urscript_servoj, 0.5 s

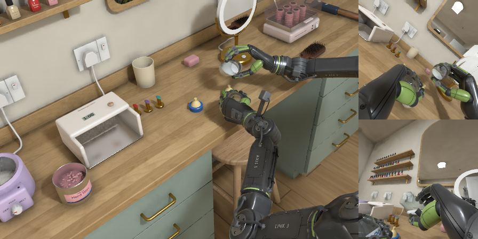R joints 66 38 -80 64 -138 -33 -120, 680 -116 133, 46 83 -32, 54 3 84, 43, tips 17 15 124, 21 72 125, 4 73 126, -13 71 122, -28 66 109. L joints 41 9 -58 87 -27 -46 145, 621 -80 72, 58 -79 -21, -81 -58 -5, 6, tips 20 -36 121, 21 -52 121, 4 -62 124, -12 -72 121, -28 -71 109. Torso joints 320. Camera -47 652 820, 61 -45 -65, -64 -76 -8
servoj([1.1487, 0.6560, -1.3991, 1.1169, -2.4154, -0.5672, -2.0904]) # right
rq_move(142) # right
set_thumb([0.017, 0.015, 0.124]) # right
set_index([0.021, 0.072, 0.125]) # right
set_middle([0.004, 0.073, 0.126]) # right
set_ring([-0.013, 0.071, 0.122]) # right
set_little([-0.028, 0.066, 0.109]) # right
servoj([0.7158, 0.1568, -1.0062, 1.5152, -0.4740, -0.7953, 2.5291]) # left
rq_move(239) # left
set_thumb([0.020, -0.036, 0.121]) # left
set_index([0.021, -0.052, 0.121]) # left
set_middle([0.004, -0.062, 0.124]) # left
set_ring([-0.012, -0.072, 0.121]) # left
set_little([-0.028, -0.071, 0.109]) # left
set_torso([0.320])

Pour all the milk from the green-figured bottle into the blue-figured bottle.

servoj([1.1504, 0.6544, -1.4017, 1.1107, -2.4171, -0.5714, -2.0863]) # right
rq_move(180) # right
set_thumb([0.019, 0.055, 0.112]) # right
set_index([0.020, 0.050, 0.119]) # right
set_middle([0.004, 0.060, 0.122]) # right
set_ring([-0.012, 0.067, 0.121]) # right
servoj([0.7448, 0.1555, -1.0236, 1.5198, -0.4016, -0.8429, 2.4641]) # left
rq_move(255) # left
set_thumb([0.018, -0.059, 0.112]) # left
set_index([0.020, -0.047, 0.120]) # left
set_middle([0.004, -0.057, 0.122]) # left
set_ring([-0.012, -0.068, 0.121]) # left
set_little([-0.028, -0.069, 0.109]) # left
